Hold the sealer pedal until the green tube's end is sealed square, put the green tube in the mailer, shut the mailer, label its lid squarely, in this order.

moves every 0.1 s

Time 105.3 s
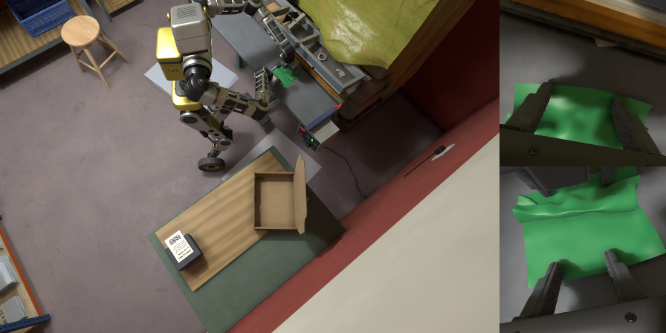C571 R539866515545580540567500426050e509798425 L561867531520596517564500423070e504786569

L500504500
hold
R500505499
L500504500500500501490
hold
hold
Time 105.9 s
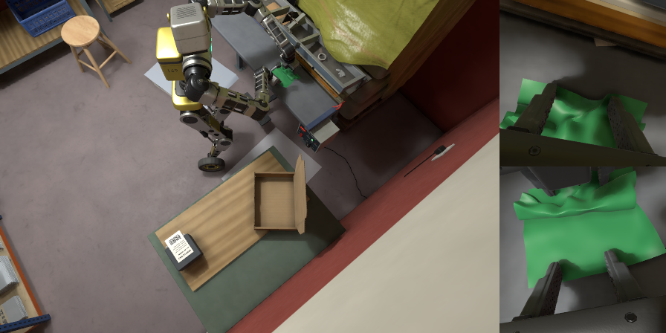C571 R539866515545580541567500426050e509798425 L561867531520597517564500423060e504786569

hold
L499503501500500500490
L499503501500500500490
hold
L500504501
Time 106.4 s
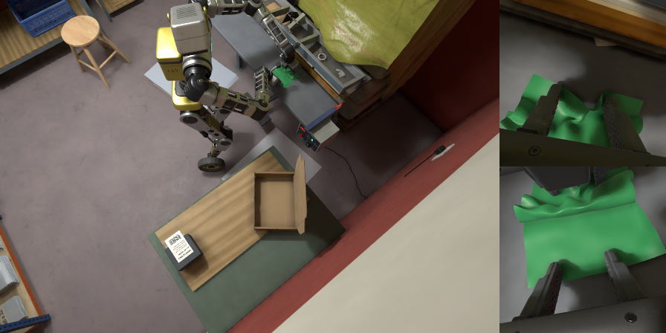C571 R539866515545580541567500426050e509798425 L561867531520596517564500423050e504786569

R500504499 L500504501500500501490
L500504501500500501490
R500505499 L499503501500500500503
hold
L500504501500500500490
